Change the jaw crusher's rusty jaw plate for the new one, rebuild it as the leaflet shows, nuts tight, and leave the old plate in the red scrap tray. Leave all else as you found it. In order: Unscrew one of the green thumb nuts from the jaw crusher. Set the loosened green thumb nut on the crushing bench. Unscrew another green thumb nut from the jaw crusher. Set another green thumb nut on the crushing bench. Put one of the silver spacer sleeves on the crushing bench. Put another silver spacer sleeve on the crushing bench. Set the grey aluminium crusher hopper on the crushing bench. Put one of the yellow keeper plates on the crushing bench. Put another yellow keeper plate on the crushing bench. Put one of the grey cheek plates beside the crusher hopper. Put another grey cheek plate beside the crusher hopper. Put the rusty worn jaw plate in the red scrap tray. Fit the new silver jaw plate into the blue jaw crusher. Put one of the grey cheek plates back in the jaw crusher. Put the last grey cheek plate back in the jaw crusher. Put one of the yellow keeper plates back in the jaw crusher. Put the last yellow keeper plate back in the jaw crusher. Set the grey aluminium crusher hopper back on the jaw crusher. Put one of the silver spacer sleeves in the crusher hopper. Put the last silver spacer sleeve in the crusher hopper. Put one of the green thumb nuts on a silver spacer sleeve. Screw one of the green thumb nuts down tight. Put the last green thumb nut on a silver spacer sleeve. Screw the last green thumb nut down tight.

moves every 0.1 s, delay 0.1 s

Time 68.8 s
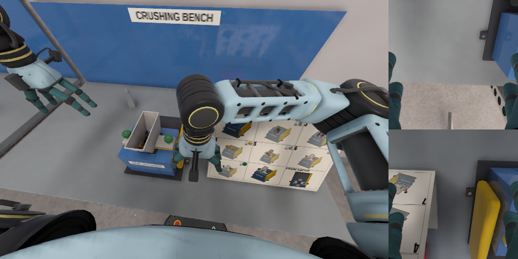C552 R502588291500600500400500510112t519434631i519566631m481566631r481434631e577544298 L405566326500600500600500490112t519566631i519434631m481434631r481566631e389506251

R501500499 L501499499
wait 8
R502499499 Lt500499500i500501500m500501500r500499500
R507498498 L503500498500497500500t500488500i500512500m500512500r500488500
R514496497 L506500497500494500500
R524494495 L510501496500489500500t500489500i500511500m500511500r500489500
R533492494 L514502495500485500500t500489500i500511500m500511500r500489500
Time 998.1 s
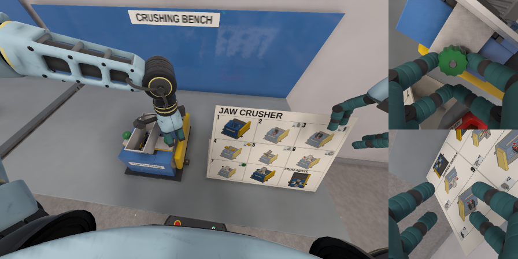C552 R589557294501600500459500591037t519474631i519526631m481526631r481474631e626536237 L483591313500600500468500595024t519519631i519480631m481494627r481506627e412513294

L500499491500546500500t500490497i500513495m500502499r500498499e495509503
L499500491500547500500t500491497i500512496m500501500r500499500
L499500491500547500500t500492497i500510497m500499500r500501500
L498499492500547500500i500508497e494510503
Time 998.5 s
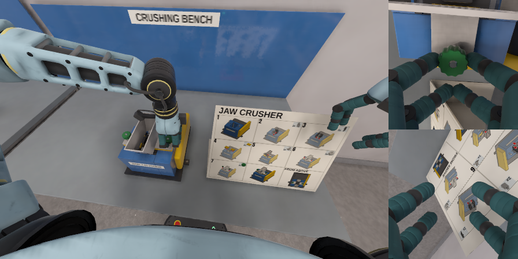C552 R589557294501600500459500591037t519474631i519526631m481526631r481474631e626536237 L483591311500600500521500598024t519520631i519480631m481493628r481507628e411515295

L497499492500546500500t500493498m500499500r500502500
L495500492500546500500t500492498i500510497m500501500r500499500
L495500493500537500500t499490497i500513495m500504498r500496498
L497500495500523500500t499488496i500515494m500506497r500493497
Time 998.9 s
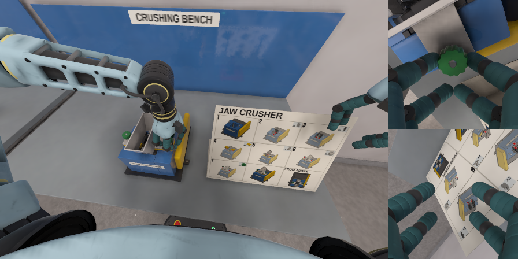C552 R589557294501600500459500591037t519474631i519526631m481526631r481474631e626536237 L482591309500600501567500575023t519519631i519480630m481493627r481508627e408518295

Lt499489496i500514495r500495498
Lt500490497i500513496m500503499r500497499
hold
hold
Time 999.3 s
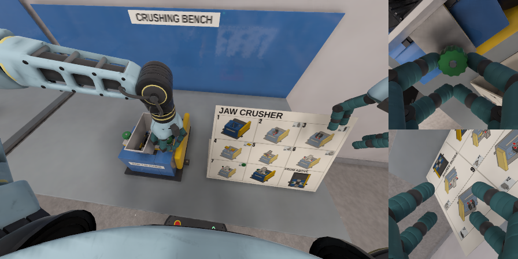C552 R589557294501600500459500591037t519474631i519526631m481526631r481474631e626536237 L481591308500600501573500568023t519519631i519480630m481494627r481507627e408518295

L500500500500484499500t499493498i500509497m500502499r500498499e501501501
L501500503500469499500t500498500i500503500m500501500r500499500
L502500505500458500500t500501500i500499500m500499500r500501500
L501500507500454500500t500503500i500496500m500497500r500503500e507494500
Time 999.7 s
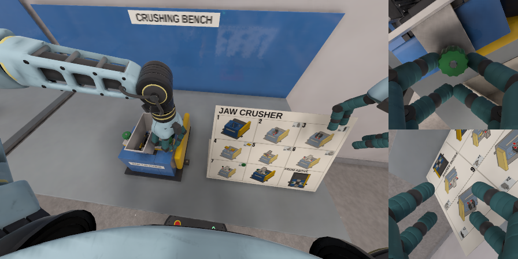C552 R589557294501600500459500591037t519474631i519526631m481526631r481474631e626536237 L482591310500600501553499585025t519520631i519479631m481493628r481507627e409518295

L500500507500453500500t500505500i500495500m500493501r500507501
L499500508500452500500t500509500i500490500m500484503r500516503
L500499507500453500500t500506500i500492500m500484503r500516503e505493499
L500499506500453500500t500503500i500498500m500486502r500513502
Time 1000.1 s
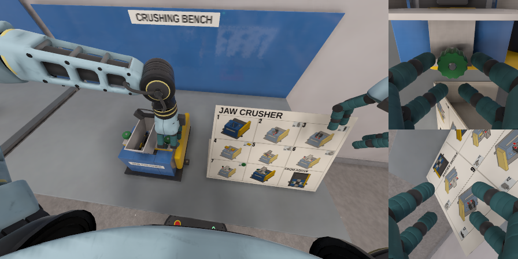C552 R589557294501600500459500591037t519474631i519526631m481526631r481474631e626536237 L482591312500600500501500600042t519528631i519471631m481481630r481519630e411515294

L499499505500453500500i500501500m500492501r500508501
L497500504500456500500m500495501e503493497
L497500503500468500500
hold
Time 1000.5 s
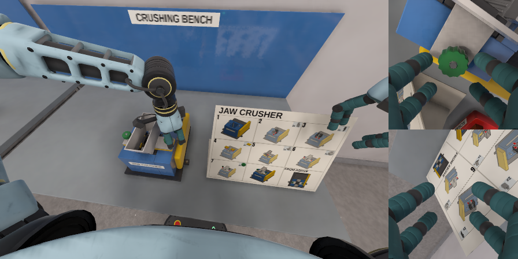C552 R589557294501600500459500591037t519474631i519526631m481526631r481474631e626536237 L482591314500600500453500588041t519529631i519472631m481473631r481527631e412513294

hold
Lr500501500
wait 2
Lt500489500i500511500m500505500r500490500
hold
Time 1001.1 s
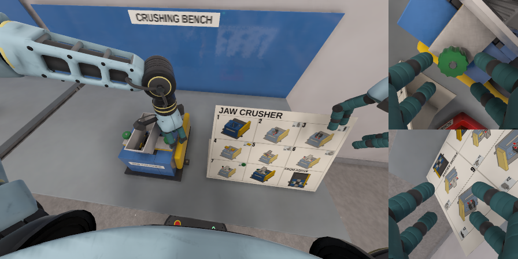C552 R589557294501600500459500591037t519474631i519526631m481526631r481474631e626536237 L482591314500600500448500586040t519528631i519472631m481472631r481528631e412512293

Lt500495500i500505500m500505500r500496500
Lt500499500i500499500m500505500r500496500
Li500499500m500505500
Lt500493498i500510498m500508498r500492498
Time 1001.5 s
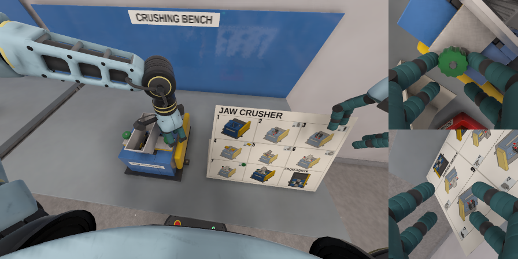C552 R589557294501600500459500591037t519474631i519526631m481526631r481474631e626536237 L482591314500600500448500586028t519521632i519477631m481479631r481520631e412512293

Lt500482493i500527489m500523490r500477490
Lt500480492i500529487m500525488r500475488
L500499497501508500500t500485494i500522491m500513494r500487494
L501499495501523500500t500486495m500505498r500495498
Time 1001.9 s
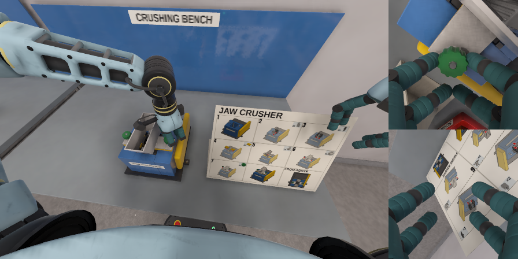C552 R589557294501600500459500591037t519474631i519526631m481526631r481474631e626536237 L482591314500600500449500586023t519519631i519480631m481494626r481505626e412512293

L501499493500536500500r500496498e497507504
L501499492500543500500t499487495i500520492m500504498r500496498
L501499492500546500500t499490497i500515495m500499500r500501500
L500499491500547500500t499494498i500509497m500494502r500507502e495509503
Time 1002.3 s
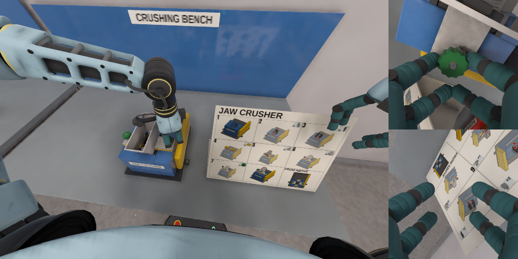C552 R589557294501600500459500591037t519474631i519526631m481526631r481474631e626536237 L483591312500600500485499599024t519519631i519480631m481493626r481505626e411514294

L499499491500547500500r500506502
L500499491500547500500t499492498i500510497m500498501r500502501
L500499491500547500500t499489496i500514495m500504498r500496498e494510502
L497499491500547500500t500484494i500520492m500511495r500489495
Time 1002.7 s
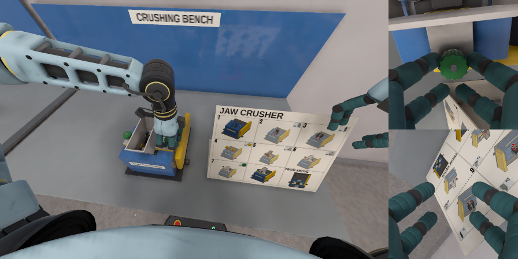C552 R589557294501600500459501591037t519474631i519526631m481526631r481474631e626536237 L482591310500600501539499592023t519520631i519481631m481489628r481510628e410517295

L496499493500539500500t500483493i500523490m500512494r500488494
L497499495500525500500t499482493i500525489m500511495r500489495
Lt499483494i500524490m500508496r500492496
Lt499484494i501523490m500507497r500493497
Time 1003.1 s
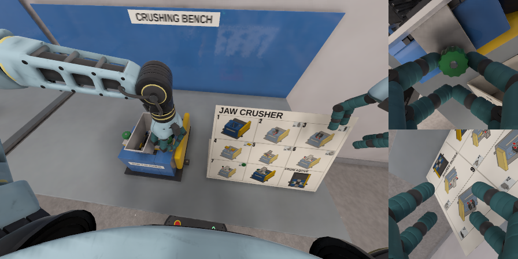C552 R589557294501600500459500591037t519474631i519526631m481526631r481474631e626536237 L481591308500600501572500570023t520519631i519481631m481493626r481505625e408519295

L499499498t499485494i501522491r500494497
Lt499485495i501521492m500506498
L499499498500497500500t499489496i501516494m500504498r500496498
L501499500500485500500t500496499i500506498m500501499r500499499
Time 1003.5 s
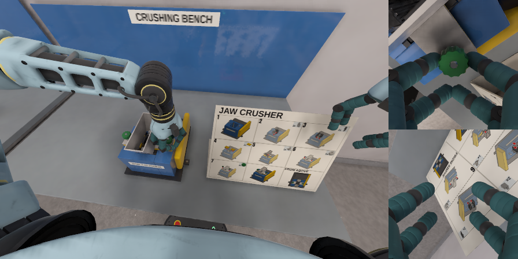C552 R589557294501600500459500591037t519474631i519526631m481526631r481474631e626536237 L481591308500600501573500569023t520519631i519481631m481493626r481505626e408519295

L502498502500470500500t500501500i500499500m500499500r500501500e504497501
L503498504500459500500t500503500i500497500m500497500r500503500
L503499505500455500500t500504500i500495500m500495500r500505500
L502499507500453500500t499508500i500491500m500486503r500515503e506493500
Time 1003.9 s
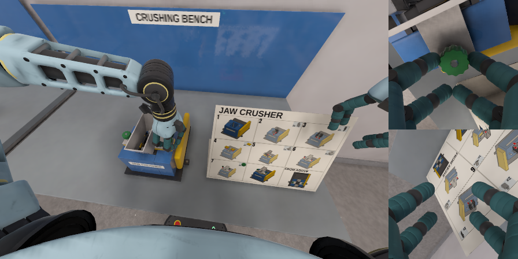C552 R589557294501600500459500591037t519474631i519526631m481526631r481474631e626536237 L482590310500600500541500591029t520523631i519478631m481490626r481508626e410517295

L501499508500453500500t499508500i500494500m500485504r500517504
L500499507500453500500t499503500m500486504r500515504
L499499507501453500500m500491502r500510503e505492498
L498499506501453500500
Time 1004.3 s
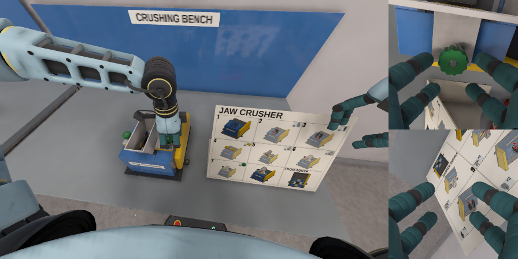C552 R589557294501600500459500591037t519474631i519526631m481526631r481474631e626536237 L483591313500600500487500599041t519529631i519472631m481475630r481525630e412514294

L497499506501456500500r500503501
L497499504500469500500
L498499502500483500500m500499500r500501500
hold
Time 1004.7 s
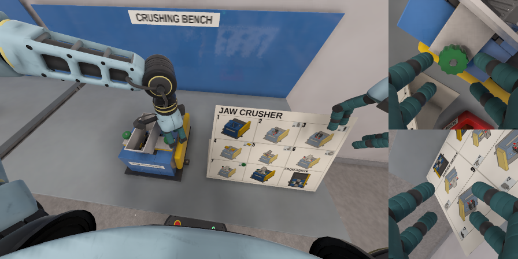C552 R589557294501600500459500591037t519474631i519526631m481526631r481474631e626536237 L482590314499600500449499586040t519528631i519472631m481473631r481527631e413512293

hold
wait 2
Lt500488500i500511500m500511500r500488500
hold
Lt500488500i500511500m500511500r500488500
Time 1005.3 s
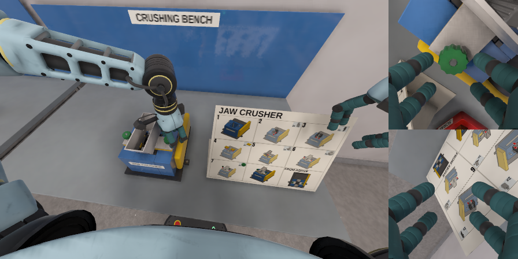C552 R589557294501600500459500591037t519474631i519526631m481526631r481474631e626536237 L482590314499600500448499585030t519523631i519476631m481477631r481523631e413512293

Lt500495498i500508497m500507498r500493497
Lt500483491i500528487m500523488r500476487
Lt500471483i500543472m500536475r500463474
Lt500469481i500545468m500535473r500465473
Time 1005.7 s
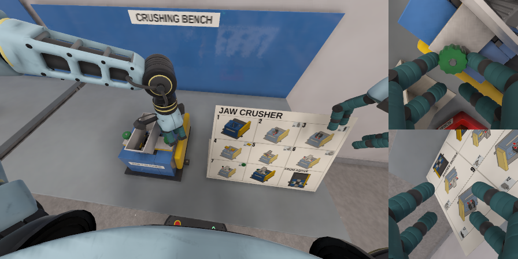C552 R589557294501600500459500591037t519474631i519526631m481526631r481474631e626536237 L482590314499600500448499586024t519519630i519480631m481493626r481506626e413512293

Lt500467481i500547466m500530477r500470477
Lr500471477
Lt500468482
hold
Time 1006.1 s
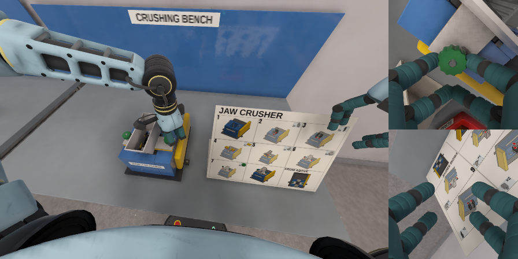C552 R589557294501600500459500591037t519474631i519526631m481526631r481474631e626536237 L482591314499600500449500586022t518518630i519480631m481494625r481504625e413512293

hold
L500498499501503500500
L500498498501509500500
L501498497500514500500e498505503
L501499496500517500500
L500499496500519500500
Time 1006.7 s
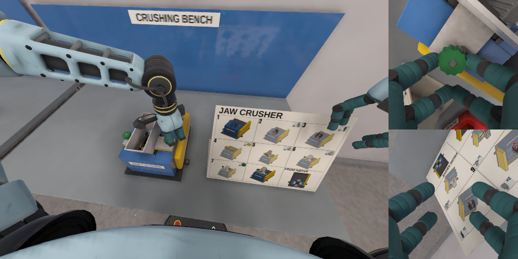C552 R589557294501600500459500591037t519474631i519526631m481526631r481474631e626536237 L483591314500600500458500591022t518518630i519481631m481494625r481504625e412513294

L500499495500520500500
L499500495500520500500
L499500495500520500500
L498500495500520500500
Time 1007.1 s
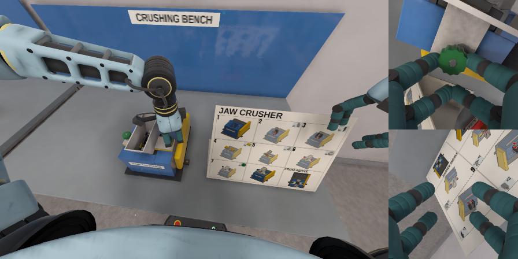C552 R589557294501600500459500591037t519474631i519526631m481526631r481474631e626536237 L483591313500600500479500598021t519518629i519481630m481494625r481504625e411514294

L498500495500520500500
L498500495500518500500e498506502
L499500496500514500500
L499500496501510500500
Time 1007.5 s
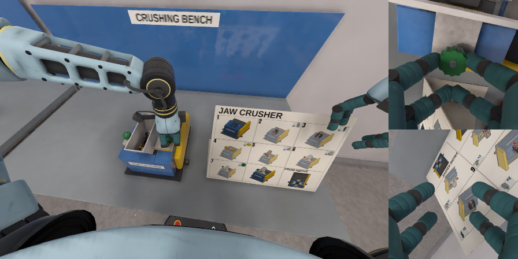C552 R589557294501600500459500591037t519474631i519526631m481526631r481474631e626536237 L482591312500600500500500600021t519518630i519481630m481494625r481504625e410515294

L499500497501508500500
L499500497500507500500
L499499497500507500500
L499499497500507500500
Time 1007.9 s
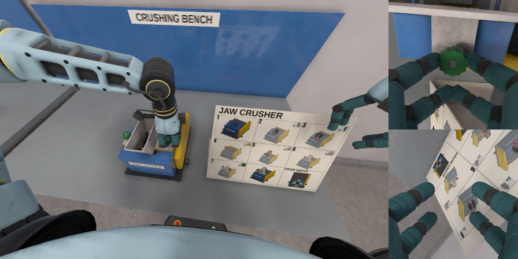C552 R589557294501600500459500591037t519474631i519526631m481526631r481474631e626536237 L483591311500600501509499600021t519518630i519481630m481494625r481504625e410515294

L499499497500507500500
L499499496500508500500
L499499496500508500500
L499499496500508500500
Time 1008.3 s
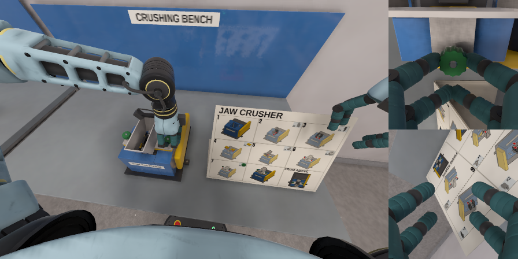C552 R589557294501600500459500591037t519474631i519526631m481526631r481474631e626536237 L482590311500600500516500599021t519518630i519481630m481494625r481504625e410515294

L499499496500507500500
L499499496500507500500
L499499497500507500500
L499499497500507500500
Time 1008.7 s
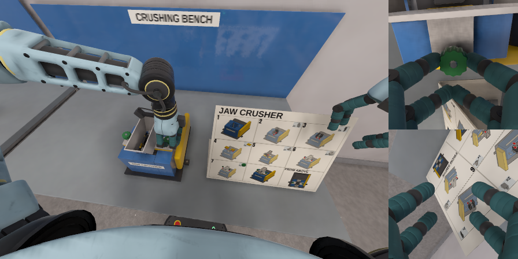C552 R589557294501600500459501591037t519474631i519526631m481526631r481474631e626536237 L482590310500600500524500597021t519518630i519482630m481494625r481504625e410516294

L499499497500508500500
L499499497501508500500
L499499497501508500500
L499499497500507500500e499504502
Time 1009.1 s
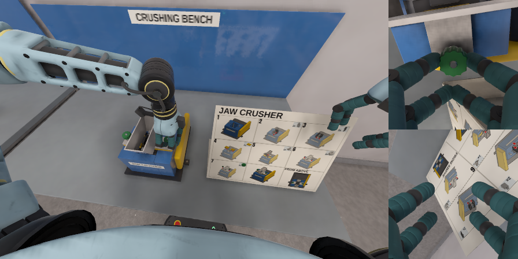C552 R589557294501600500459500591037t519474631i519526631m481526631r481474631e626536237 L482590310500600500531500595021t519518630i519481630m481494625r481504625e410516294

L499499497500507500500
L499499497500507500500t499468483i500545465
L499499497500508500500
L499499497500508500500
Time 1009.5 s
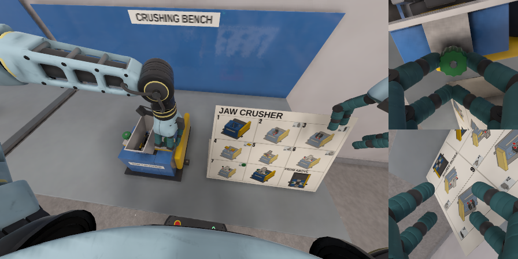C552 R589557294501600500459500591037t519474631i519526631m481526631r481474631e626536237 L482591310500600500538500593021t520518630i519481630m481494625r481504625e409517295

L499499497500508500500
L499500499500500500500
hold
hold
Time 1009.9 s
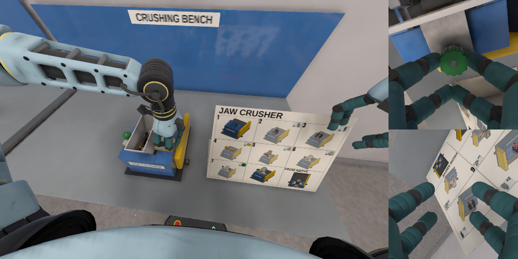C552 R589557294501600500459500591037t519474631i519526631m481526631r481474631e626536237 L482591310500600500541500591021t520518630i519481630m481494625r481504625e409517295

hold
hold
Lt499473487i501541472m500526481r500474481
Lt499488496i500520492m500512494r500488494
Lt500501500i500499500m500499500r500501500
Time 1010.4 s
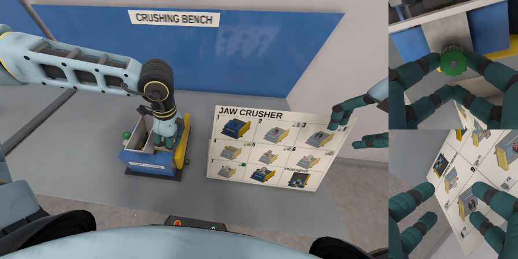C552 R589557294501600500459500591037t519474631i519526631m481526631r481474631e626536237 L482591310500600500540500592021t520519630i519481630m481494626r481504625e409517295

Lt500503500i500497500m500497500r500503500
Lt500504500i500495500m500496500r500504500
Lt499510500i500490500m500486503r500516503
Lt499511501m500483504r500518504
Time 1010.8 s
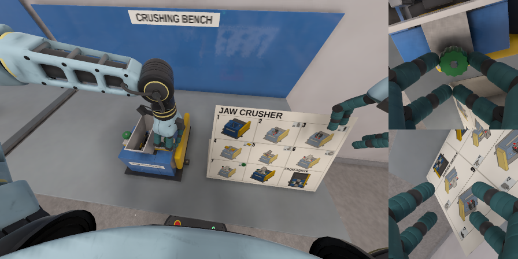C552 R589557294501600500459500591037t519474631i519526631m481526631r481474631e626536237 L482591310500600500540500591033t520524630i519476631m481489627r481510626e409517295

Lt499505501i500495500m500484504r500517504
Lm500489502r500511502
Lm500494501r500507501
Lm500496501r500504501
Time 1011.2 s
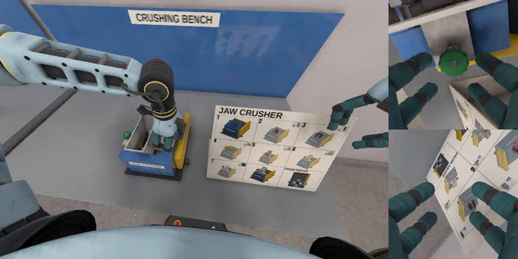C552 R589557294501600500459500591037t519474631i519526631m481526631r481474631e626536237 L482591310500600500541500591043t519529631i519471631m481473630r481527630e409517295

hold
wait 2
L500495498r500501500
L500490498
L500482498
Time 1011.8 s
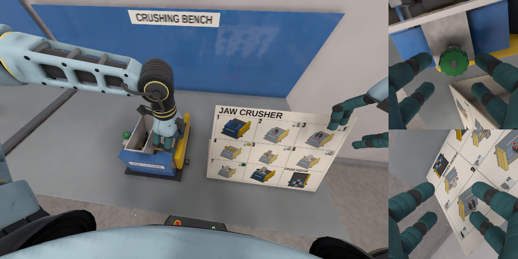C552 R589557294501600500459500591037t519474631i519526631m481526631r481474631e626536237 L482590310500600500541500591043t519529631i519471631m481471631r481529631e409516294

L499476499500499500500
L499471499500496500500
L499469500500491500500e498492493
L499469502500487500500
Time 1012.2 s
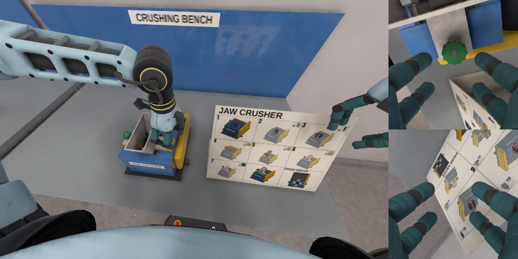C552 R589557294501600500459500591037t519474631i519526631m481526631r481474631e626536237 L482582310500600500538500592043t519529631i519471631m481471631r481530631e409513292

L497470503500484500500
L493472503500483500500
L488474503500485500500
L481478503500490500500
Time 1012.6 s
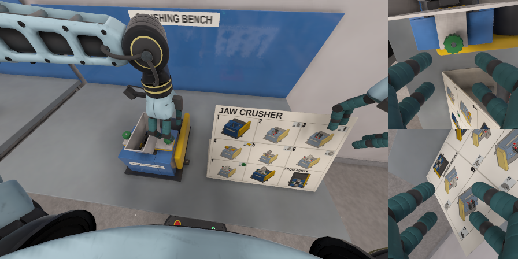C552 R589557294501600500459500591037t519474631i519526631m481526631r481474631e626536237 L481572311500600500521500598043t519529631i519471631m481471631r481530631e407510289

L475482503e482504489
L474486503
L475490503
L480493503
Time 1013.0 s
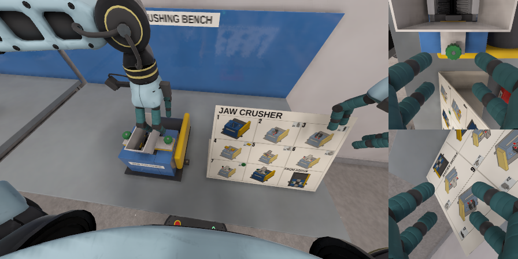C552 R589557294501600500459500591037t519474631i519526631m481526631r481474631e626536237 L474566313501600500515499599043t519529631i519471631m481471631r481530631e401512285

L486496501
L492497500
hold
hold
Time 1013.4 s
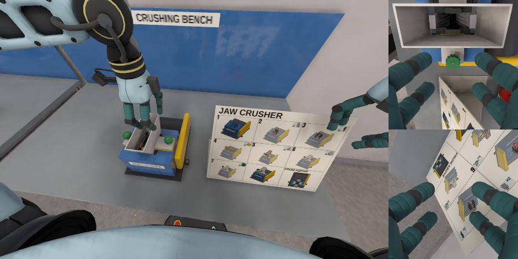C552 R589557294501600500459500591037t519474631i519526631m481526631r481474631e626536237 L469565313501600500515500599043t519529631i519471631m481471631r481530631e399513283

hold
Rt500494500i500506500m500506500r500494500 L493500499t500506500i500494500m500494500r500506500
Rt500482500i500518500m500518500r500482500 L485500499t500518500i500482500m500482500r500518500
Rt500471500i500529500m500529500r500471500 L474499500t500529500i500471500m500471500r500529500
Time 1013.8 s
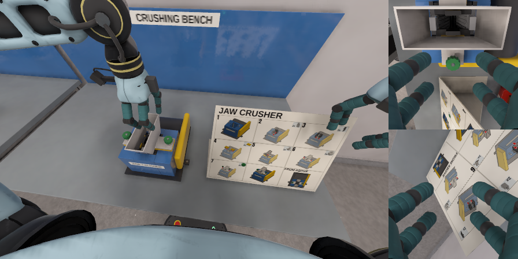C552 R589557294501600500459500591048t519467631i519532631m481531631r481468631e626536237 L467565313500600500515499599054t519536631i519465631m481466631r481535631e397514282

Rt500468500i500534500m500535500r500466500 L466498500t500530500i500468500m500468500r500531500e478516486
L459498501
Rt500488500 L454497502i500488499m500488499
Rt500496500m500505499 L452498503
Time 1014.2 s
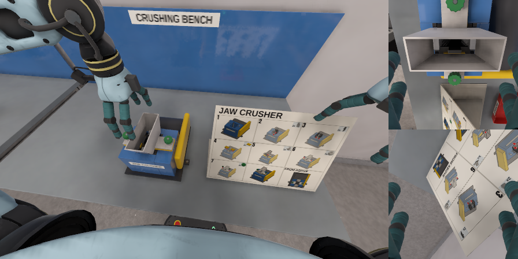C552 R589557294501600500459500591112t518436631i519564632m481565632r481436632e626536237 L455564314501600500515499599112t519565631i519435631m481435631r481565631e389520276

L452498502
Ri500501500 L452498501
L451497501
L451497501
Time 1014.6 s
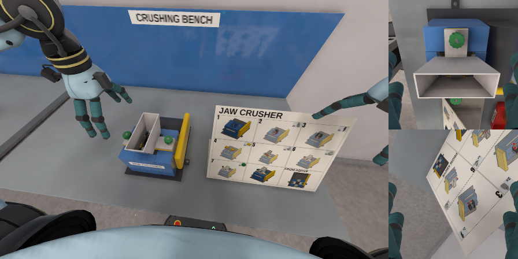C552 R589557294501600500459500591112t518434631i519566631m481566631r481434631e626536237 L439563315501600500515499599112t519566631i519434631m481434631r481566631e381528269

L451498502
L452498502
L452498501
L452497501
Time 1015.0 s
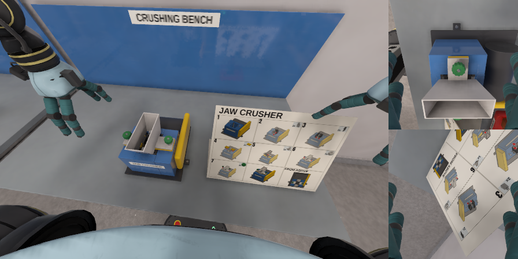C552 R589557294501600500459500591112t518434631i519566631m481566631r481434631e626536237 L423563316501600500515499599112t519566631i519434631m481434631r481566631e377536262

L453497501
L460497500
Re500500499 L467497499e497504488
L474498498e498499488
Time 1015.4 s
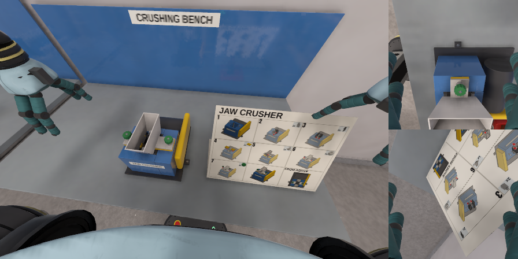C552 R589557294501600500459500591112t518434631i519566631m481566631r481434631e626536237 L410562317501600500515500599112t519566631i519434631m481434631r481566631e375541258

L478498499
L481498499e499497491
L488499500
hold
